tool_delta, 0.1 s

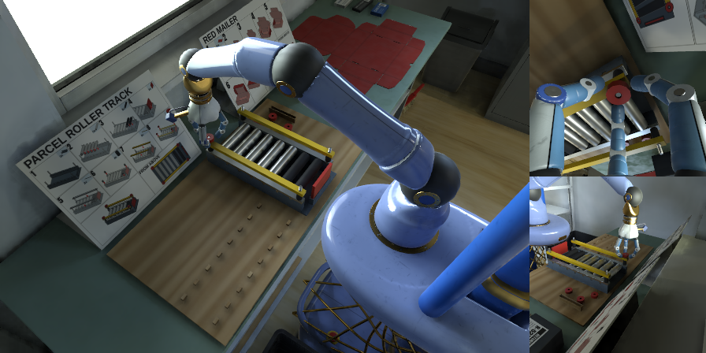R -164 779 748, 1 100 1, 8 -1 100, 37, tips 0 -26 146, 23 13 146, -23 13 146. Base. Camera 900, 0 79 61, 100 0 0

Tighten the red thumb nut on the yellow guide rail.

R500500499501500440501t500500500i500500499m500500500
